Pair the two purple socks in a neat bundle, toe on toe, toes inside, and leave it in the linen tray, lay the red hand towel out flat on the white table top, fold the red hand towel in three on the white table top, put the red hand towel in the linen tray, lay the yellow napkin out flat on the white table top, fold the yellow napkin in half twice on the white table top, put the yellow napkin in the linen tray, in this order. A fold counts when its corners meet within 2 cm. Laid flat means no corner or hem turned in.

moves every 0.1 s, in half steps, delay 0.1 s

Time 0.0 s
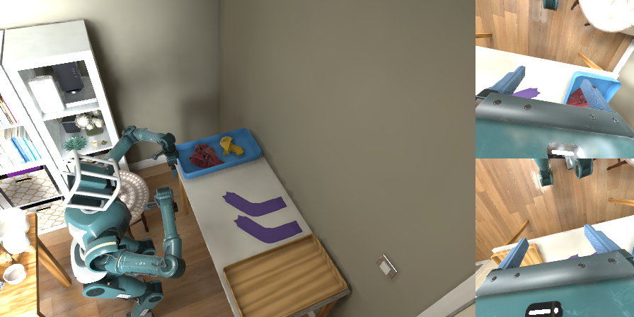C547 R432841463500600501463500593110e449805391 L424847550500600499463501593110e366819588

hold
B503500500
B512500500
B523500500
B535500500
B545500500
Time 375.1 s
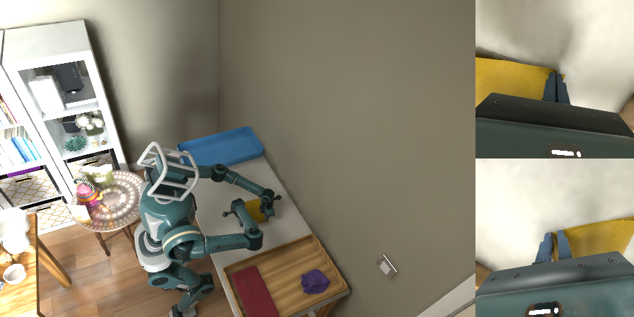C547 R523920511517598506466500594012e531836440 L560921521507600497534495406007e488850548

R506500490496502502500 L507500485
R508500488493502502500 L509500484
R508500488492500501500 L509500484
R505498491493500499504 L509500486498500499503
R504500493494500500500 L506500490
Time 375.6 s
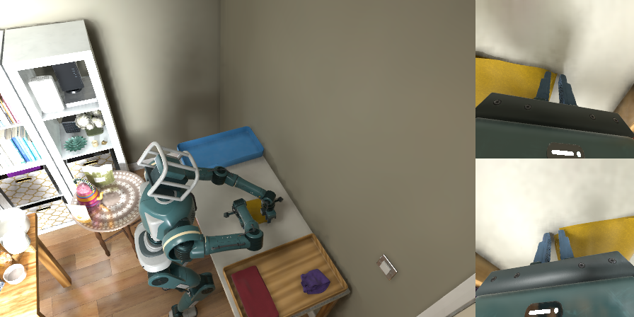C547 R525920508516599501467505594020e532836439 L562921517507600497534494406020e488850543

R502500494 L505502494
R501504496 L503504497
R500506497 L500508500
R501508498 L500510500
R500508500 L500508500
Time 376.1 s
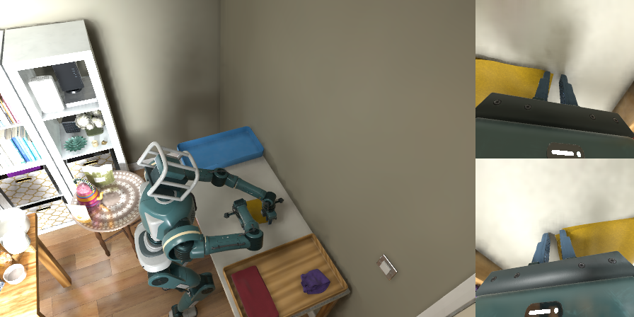C547 R525921507516599499467506594020e532836439 L563922516508600496534493406020e489850541

R500506500
R500502500
R500496500 L500502500
R500490500 L500494500
R500482500 L500486500
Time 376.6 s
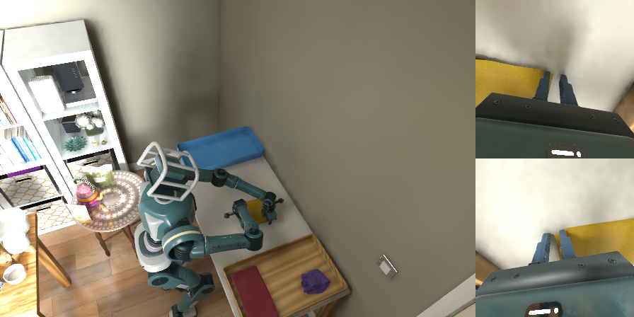C547 R525921507516599499467506594020e532836439 L563922515508600496534494406020e489850540

R500476500500502500505 L500478500499500502505
R499474504 L499476504
R498476509501500498504 L497476510500500500500
R496476515504498498500 L493476518
R495474522505498497506 L492472522500500500508
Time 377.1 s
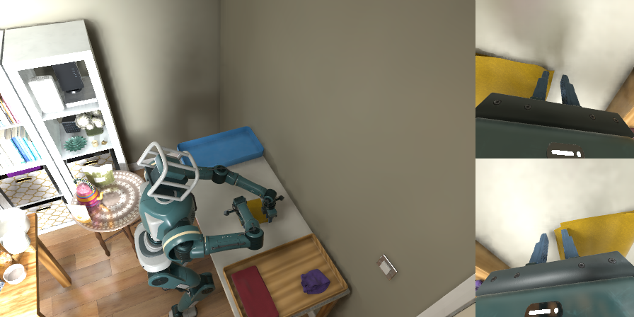C547 R525915508516599500467506594027e532833439 L563916517507600496534493406025e489848544

R495474525505500497500 L489472525502500501500
R494474526507500498505 L488474527502500501505
R493476523507498498500 L488478527
R495480522505498497500 L491480523
R496486517505500497500 L493486518
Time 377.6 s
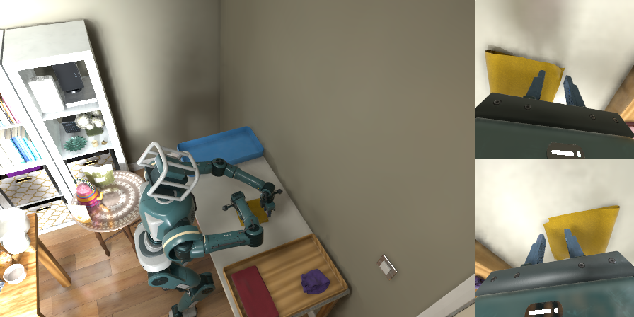C547 R524908514519598505466501594038e531830441 L560910523507600497534494406038e487844554

R498490512 L495492512
R499496504 L498496506502500501500
R499500502500500500505 L500498500502500501505
hold
L500502500500500500497
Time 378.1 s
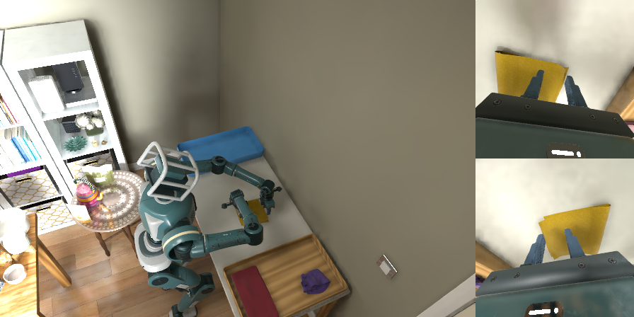C547 R523906516520598507466500594043e531829442 L559908526507600497534495406043e487843557

R500500500500500500497
hold
hold
hold
R499502502502500501504 L495500509
R496504502500502503513 L490500518500502500504
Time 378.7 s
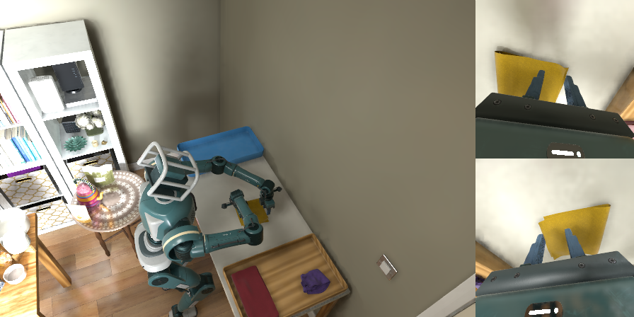C547 R523906516520598507466500594040e531829442 L559908526507600497534495406040e487843557

R490506505500504506500 L488500527502502501500
R488508508501506508511 L489500532
R487510510501508511500e498508509 L487500537502500504500
R485512511501508511512 L485502540
R485514511501508511500 L482502543502500504500
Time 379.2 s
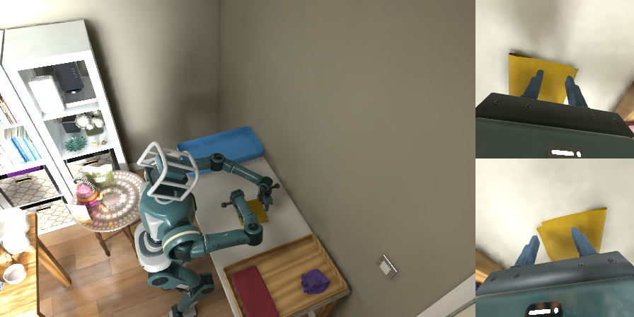C547 R521908518514599507471497596064e531831443 L556908533505600498534496406044e484843563

R487514510501508511507 L482504543502500504503
R489514509501506511500 L484504544
R492514509499504510503 L483504545502502501500
R495514506498502509500 L481504544503502503497
R496516505499500507503 L482502540
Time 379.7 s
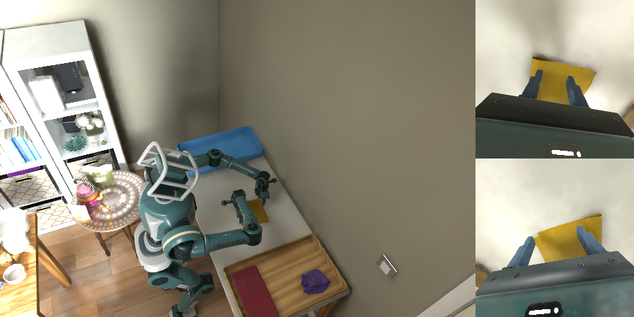C547 R518912520505600507477494597082e530835445 L552909544503600499533498406047e480843571

R496518505499500507500 L485502537502500504500
R498518506499500507500 L487502534
R499518504499500507500 L490502528500502503500
R500516503498500506500 L492500522
R500512503499500504500 L494500513502500501500
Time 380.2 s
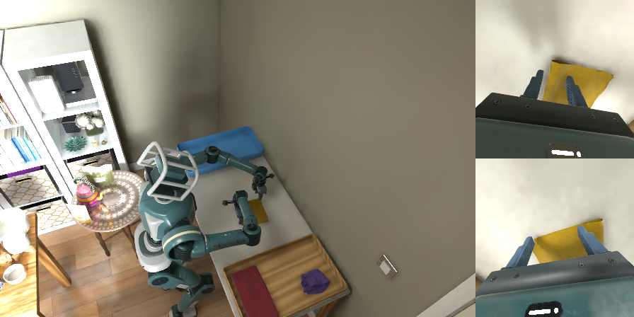C547 R517916522498600506477494597085e529839447 L548910554500600501532501405044e477843576

R500508503500500503505
L500500500
hold
R499500502500500500497
hold
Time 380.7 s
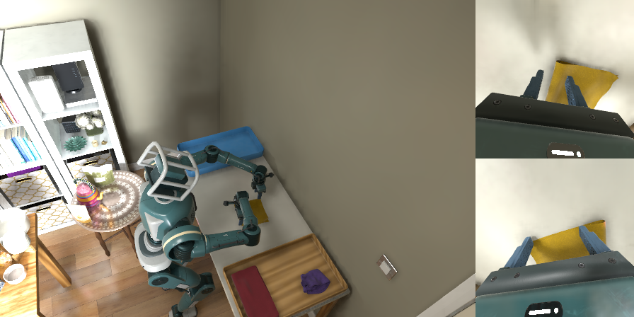C547 R517918522495600505478494597090e529840447 L547910555500600501532501405044e476843577

hold
hold
R499502502
R500504503
R499508504
R499510504
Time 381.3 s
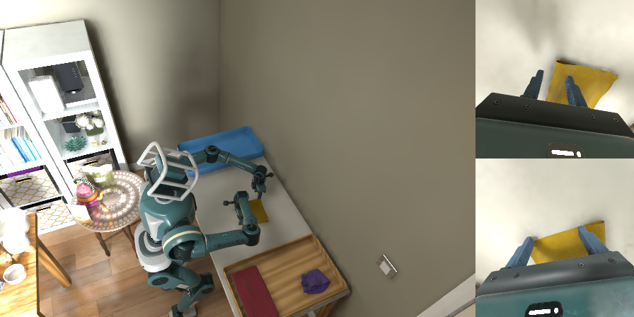C547 R517919523495600505478494597087e529841448 L547910555500600501532501405044e476843577

R499508502
R502506501
R500506500
R500508500
hold
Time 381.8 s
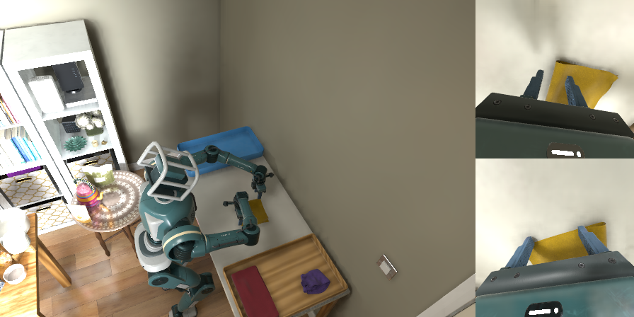C547 R517921523495600505478494597087e528842449 L547910555500600501532501405044e476843577

R502502501500500500504
R502504501
R500504503500500500504
R499504504
R499504504500498500504
